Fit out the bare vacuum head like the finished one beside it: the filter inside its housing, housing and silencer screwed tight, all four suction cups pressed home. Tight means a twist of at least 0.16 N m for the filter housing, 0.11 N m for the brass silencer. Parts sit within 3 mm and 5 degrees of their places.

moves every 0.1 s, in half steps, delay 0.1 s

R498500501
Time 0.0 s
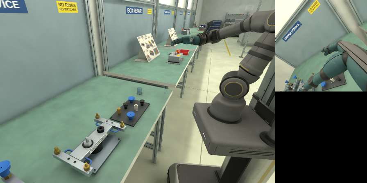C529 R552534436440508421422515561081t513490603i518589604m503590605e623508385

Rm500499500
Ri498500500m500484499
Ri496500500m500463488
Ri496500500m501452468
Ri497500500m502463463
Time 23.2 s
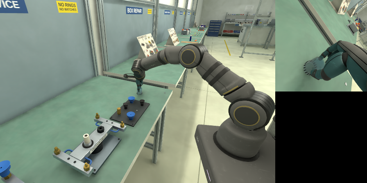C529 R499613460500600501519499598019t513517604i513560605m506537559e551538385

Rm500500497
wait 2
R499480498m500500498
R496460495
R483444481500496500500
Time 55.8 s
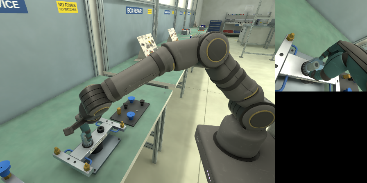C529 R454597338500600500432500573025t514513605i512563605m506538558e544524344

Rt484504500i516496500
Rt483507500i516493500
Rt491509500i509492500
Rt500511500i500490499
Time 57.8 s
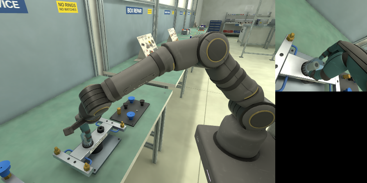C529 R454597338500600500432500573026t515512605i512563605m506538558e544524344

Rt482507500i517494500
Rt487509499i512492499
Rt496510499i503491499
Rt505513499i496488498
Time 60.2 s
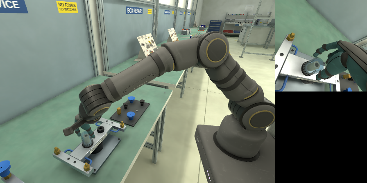C529 R454597337500600500432500573015t496520605i530556605m506538558e544525344

Rt511509500
Rt511508500i494491498
Ri493491497
Rt512508499i493492497
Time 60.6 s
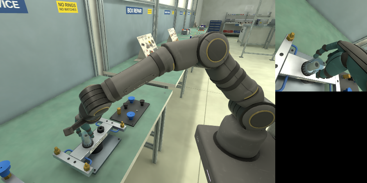C529 R454597338500600500432500573012t499521605i527554605m506538558e544525344

Rt513509498i492492497
Rt514510498i492491497
Rt513511498i492491497
Rt512512497i493489497
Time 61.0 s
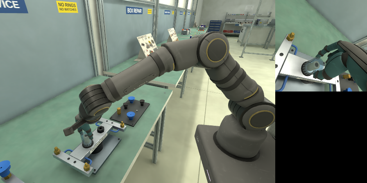C529 R454597338500600500432500573018t506517605i520558605m506538558e544525344

Rt511514497i495489497
Rt506501500i495501500
Rt504498500i497503500
Rt503496500i499505500
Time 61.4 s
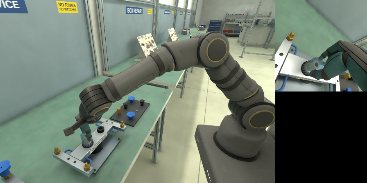C529 R454597338500600500432500573022t513515605i512560606m506538558e544525344

Rt499497499i502504499
Rt492499499i509501499
Rt484504500i515497500
R501500502t483507500i517493500
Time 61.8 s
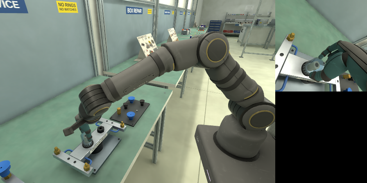C529 R454597337500600500432500573026t510512604i517563605m506538558e544525344

Rt488509500i510492500
Rt498511500i502490499
Rt506513499i494488498
Rt510513499i493487497
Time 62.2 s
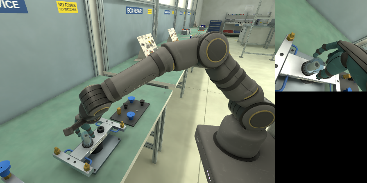C529 R454597338500600500432500573012t496521605i529554605m506538558e544525344

Rt511508500i494491498
Ri494491498
Rt511507499i492492497
Rt512508498i492492496
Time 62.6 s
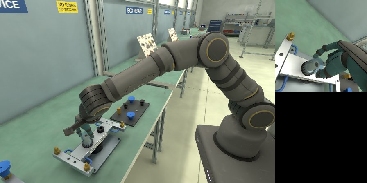C529 R454597338500600500432500573012t500521605i527554605m506538558e544525344

Rt513509498i491492497
Rt513510498i492491497
Rt513512497i493490497
Rt511513497i494489497
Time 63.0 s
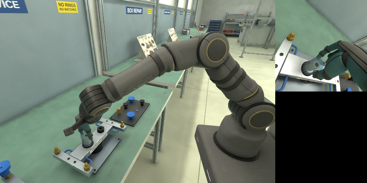C529 R454597338500600500432500573019t507517605i518558605m506538558e544525344

Rt509514497
Rt504499500i497502500
Rt503496499i499505500
Rt501496500i500505500
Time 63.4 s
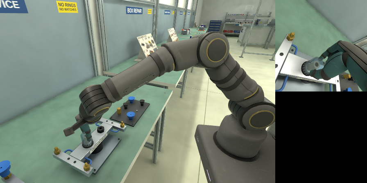C529 R454597338500600500432500573022t514515605i512560605m506538558e544525344

Rt495498500i506503500
Rt487501500i513499500
Rt482506500i517495500
Rt485508500i513493500
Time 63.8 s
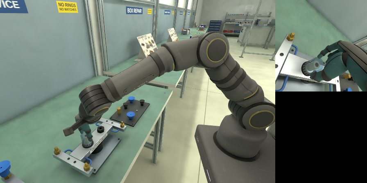C529 R454597337500600500432500573025t507513605i521563605m506538558e544525344

Rt494510500i505491500
Rt503512499i497488498
Rt509514499i493487497
Rt511509500
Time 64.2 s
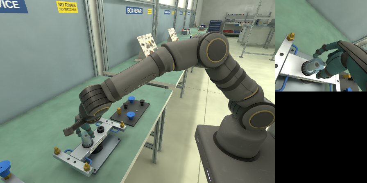C529 R454597337500600500432500573011t497522605i529554605m506538558e544525344

Ri494491497
Rt511507499i493491497
Rt512508499i492491497
Rt512509498i491491497
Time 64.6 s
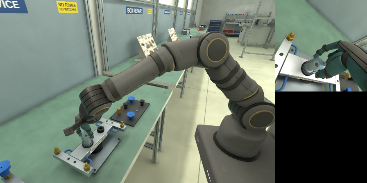C529 R454597338500600500432500573013t500521605i527555605m506538558e544525344

Rt513510498i491491497
Rt513511497i492490496
Rt512512497i493489496
Rt510513497i496488497
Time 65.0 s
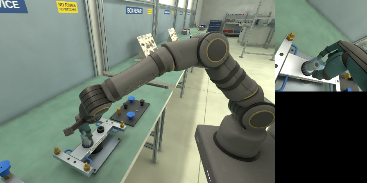C529 R454597338500600500432500573019t509516605i517559606m506538558e544525344

Rt505500500i497501500
Rt502497500i498504500
Rt502496500i499505500
Rt497497500i503504500
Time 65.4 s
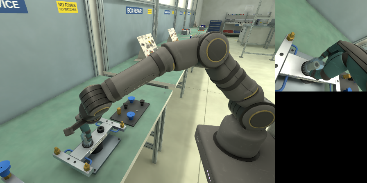C529 R454597338500600500432500573023t514514605i512561605m506538558e544525344

Rt490500500i510501500
Rt483504500i516496500
Rt483507500i516493500
Rt490509499i508492499
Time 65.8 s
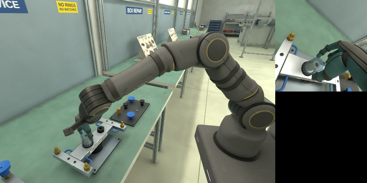C529 R454597337500600500432500573024t502514605i524562606m506538558e544525344

Rt500511500i500489499
Rt508514499i494487497
Rt509513499i493488497
Rt511509500i494491498
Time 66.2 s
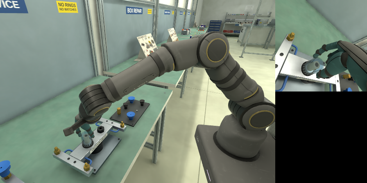C529 R454597338500600500432500573011t498522605i528554605m506538558e544525344

R499500503t511508499i493491497
Rt512508499i493491497
Rt512508498i492491496
Rt513510498i492491497
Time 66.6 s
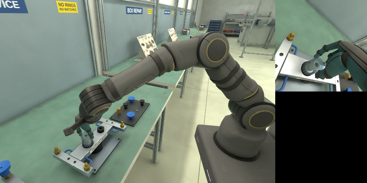C529 R454597338500600500432500573015t501519605i525555605m506538558e544525344

R500500500t513511498i491491497
Rt513512497i492490497
Rt511514497
Rt510514497
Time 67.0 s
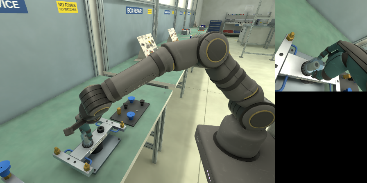C529 R454597338500600500432500573020t510516605i515558605m506538558e544525344

Rt504499500i498503500
Rt503496500i498506500
Rt500497500i500505500
Rt493499500i507503500
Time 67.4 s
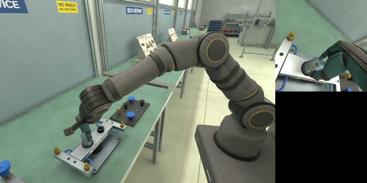C529 R454597338500600500432500573025t514513605i512562605m506538558e544525344

Rt485502500i514498500
Rt482506500i517494500
Rt487508500i512492500
Rt497510499i504491499
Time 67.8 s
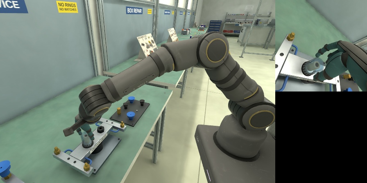C529 R454597337500600500432500573022t498515605i527561605m506538558e544525344

Rt506513499i496488498
Rt510514499i493487497
Rt511509500i494490498
Ri494491498
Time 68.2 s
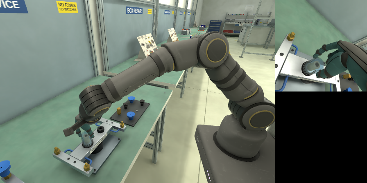C529 R454597338500600500432500573011t498522604i528553605m506538558e544525344

Rt511508499i493492497
Rt512508499i492492497
Rt513509498i491492496
Rt513510498i491491497
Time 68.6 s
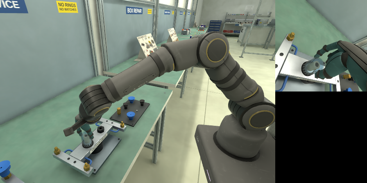C529 R454597338500600500432500573015t502519605i524556605m506538558e544525344

Rt513511497i492490497
Rt512513497i494489497
Rt510514497
Rt504500500i497502500
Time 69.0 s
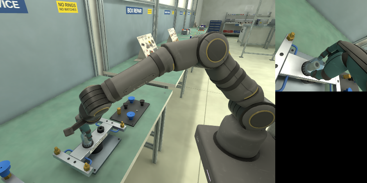C529 R454597338500600500432500573020t512516605i514558605m506538558e544525344

Rt503497499i499505500
Rt501496500i499505500
Rt496498500i504503500
Rt488500500i511500500
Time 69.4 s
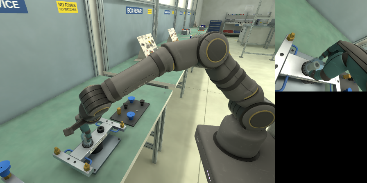C529 R454597337500600500432500573025t515513605i512563605m506538558e544525344

Rt483505500i517495500
R501500502t484507500i515494500
Rt492509500i507492500
Rt502512499i499489498
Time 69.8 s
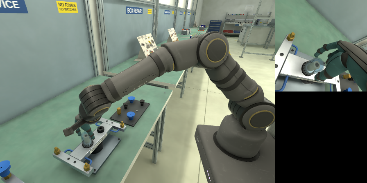C529 R454597338500600500432500573020t497516605i529559606m506538558e544525344

Rt508514499i493486497
Rt511510500
Ri493491498
Rt511508499i493491497
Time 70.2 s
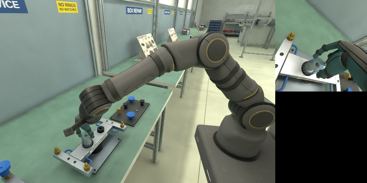C529 R454597338500600500432500573011t498522605i528554605m506538558e544525344

Rt511508499i492491497
Rt512509498i492491496
Rt513509498i492491497
Rt513511497i492490496
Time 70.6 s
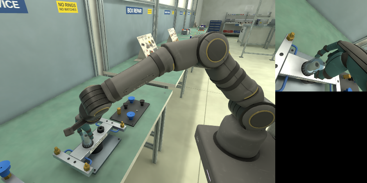C529 R454597338500600500432500573017t503518605i523557605m506538558e544525344

Rt512512497i493489497
Rt511513497i495489497
Rt506501500i496501500
Rt504498500i498503500
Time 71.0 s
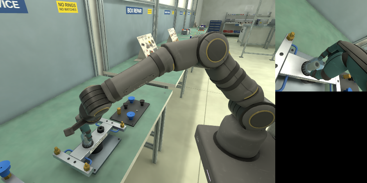C529 R454597338500600500432500573020t513516605i513559605m506538558e544525344

Rt502496500i499505500
Rt499497500i502504500
Rt491499500i509502500
Rt484503500i515497500
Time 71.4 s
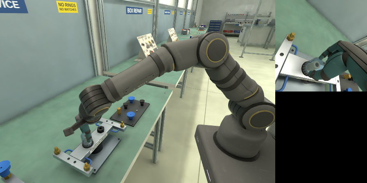C529 R454597338500600500432500573026t514512605i513564605m506538558e544525344

Rt482507500i516493500
Rt488509499i510492499
Rt498511500i502490499
Rt507513500i495488498
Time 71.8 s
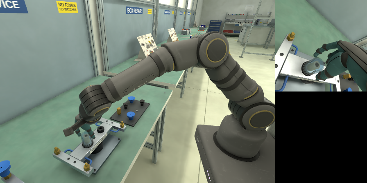C529 R454597338500600500432500573016t496519605i530557605m506538558e544525344

Rt509513499i492487497
Rt510509500i493491498
Rt511508499i493491497
Rt512508499i493491497
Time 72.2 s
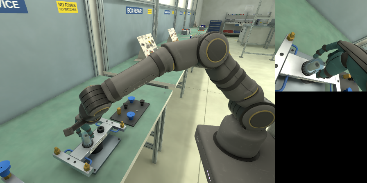C529 R454597338500600500432500573012t498522605i527554605m506538558e544525344

Rt512508498i492491496
Rt513509498i492491496
Rt514510498i492491497
Rt514511498i492490497
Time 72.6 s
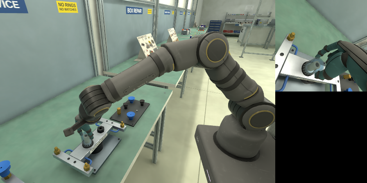C529 R454597337500600500432500573016t502518604i522557605m506538558e544525344

Rt514512498i493490497
Rt514513498
Rt510509498i498492498
Rt509502500i498499500
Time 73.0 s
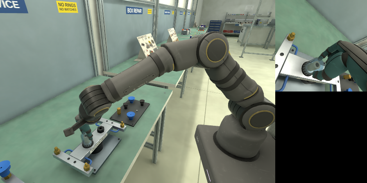C529 R454597338500600500431500573019t507517604i514558605m506538558e544525344

Rt508496500i498505500
Rt507496500i498505500
Rt503497500
Ri500502500
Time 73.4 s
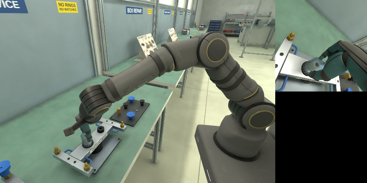C529 R454597338500600500432500573025t514513604i512563605m506538558e544525344

Rt499499500i502501500
Rt500501500i500499500
Rt499501500i500501500m500499502
Ri500502500m500499504
Rt499501500
Rt499505500i501495500
Ri500495500
